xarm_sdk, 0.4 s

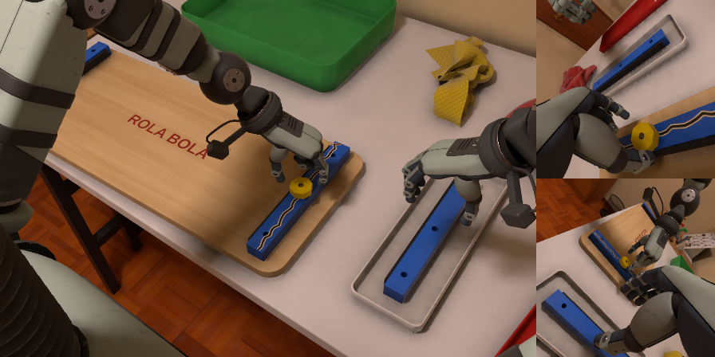R 488 -121 922, 0 1 -100, -1 100 1, 58, tips 13 4 105, 18 75 105, 3 75 105, -10 75 102. L 490 94 837, 0 0 -100, -44 90 -1, 32, tips 13 -8 104, 13 -70 106, 5 -37 62, -8 -34 56. Base. Camera 39 -258 1485, 49 45 -75, 61 -79 -8
right.set_servo_cartesian([487.9, -120.6, 922.0, 179.7, -0.1, -179.4])
right.set_gripper_position(612)
right.move_thumb(12.7, 4.2, 104.6)
right.move_index(17.6, 74.6, 105.5)
right.move_middle(3.4, 75.1, 105.3)
right.move_ring(-10.4, 75.5, 102.2)
left.set_servo_cartesian([489.5, 94.4, 837.2, -179.7, 0.1, -153.6])
left.set_gripper_position(342)
left.move_thumb(12.9, -8.5, 104.5)
left.move_index(12.6, -70.3, 105.6)
left.move_middle(5.3, -36.7, 62.4)
left.move_ring(-8.4, -33.8, 55.8)
base.move(0.0, 0.0, 0.0)

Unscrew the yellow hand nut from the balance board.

right.set_servo_cartesian([487.9, -120.7, 922.0, 179.7, -0.1, -179.4])
right.set_gripper_position(615)
right.move_thumb(12.8, 3.6, 104.5)
right.move_index(17.6, 74.0, 105.5)
right.move_middle(3.4, 74.9, 105.2)
right.move_ring(-10.4, 74.7, 102.2)
left.set_servo_cartesian([489.3, 94.2, 819.8, -179.8, 0.1, -154.2])
left.set_gripper_position(343)
left.move_thumb(13.0, -8.1, 104.5)
left.move_index(12.7, -69.8, 105.5)
left.move_middle(5.5, -36.7, 62.4)
left.move_ring(-8.4, -33.8, 55.1)
